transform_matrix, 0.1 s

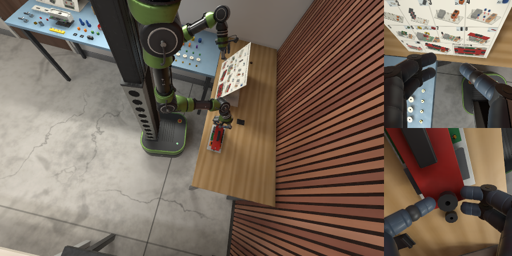R 448 -161 47, -6 1 -100, -90 43 6, 30, tips 0 -24 129, 12 23 130, -12 23 130. L 404 187 352, 43 16 -89, -14 -96 -24, 32, tips 0 25 146, 12 -24 147, -12 -24 147. Base. Camera 168 -653 1069, 7 40 -91, 99 7 11
right matrix: -0.426 -0.903 -0.063 0.448 -0.905 0.426 0.013 -0.161 0.015 0.063 -0.998 0.047; gripper: 0.030; thumb: 0.000 -0.024 0.129; index: 0.012 0.023 0.130; middle: -0.012 0.023 0.130
left matrix: 0.892 -0.143 0.430 0.404 -0.232 -0.959 0.161 0.187 0.389 -0.243 -0.888 0.352; gripper: 0.032; thumb: 0.000 0.025 0.146; index: 0.012 -0.024 0.147; middle: -0.012 -0.024 0.147
base: 0.000 0.000 0.000

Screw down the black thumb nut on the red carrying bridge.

right matrix: -0.055 -0.998 -0.040 0.451 -0.998 0.055 0.002 -0.161 0.000 0.040 -0.999 0.044
left index: 0.012 -0.025 0.146; middle: -0.012 -0.025 0.146
